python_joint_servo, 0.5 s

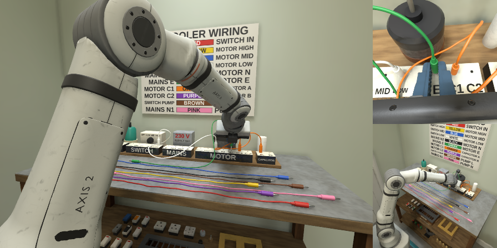R joints 27 15 97 46 30 -60, 674 -223 81, 76 1 -64, 1 -100 0, 10. Torso joints 200. Camera -55 -208 248, 97 22 -14, 22 -97 0
arm.servo_j([0.470, 0.260, 1.691, 0.798, 0.518, -1.051])
arm.gripper.move(0.010)
torso.move(0.200)

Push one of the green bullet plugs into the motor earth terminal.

arm.servo_j([0.470, 0.273, 1.713, 0.842, 0.495, -1.101])
arm.gripper.move(0.000)
